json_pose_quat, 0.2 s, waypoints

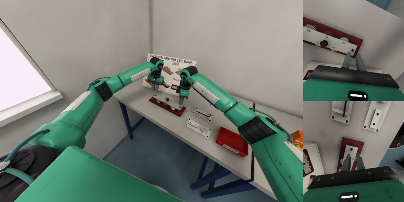R 673 31 104, 0 0 -100, -99 -16 0, 18. L 733 238 103, 1 1 -100, 9 100 1, 18. Base. Camera 134 32 577, 68 27 -68, 37 -93 0
{"right": {"position": [0.673, 0.031, 0.104], "rotation": [0.001, -0.762, 0.648, 0.000], "gripper": 0.018}, "left": {"position": [0.733, 0.238, 0.103], "rotation": [0.003, 0.045, 0.999, 0.004], "gripper": 0.018}, "base": [0.000, 0.000, 0.000]}

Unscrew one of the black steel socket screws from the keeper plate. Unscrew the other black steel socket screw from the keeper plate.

{"right": {"position": [0.674, 0.029, 0.100], "rotation": [0.000, -0.742, 0.671, 0.000]}, "left": {"position": [0.734, 0.237, 0.098], "rotation": [0.003, 0.066, 0.998, 0.004]}}
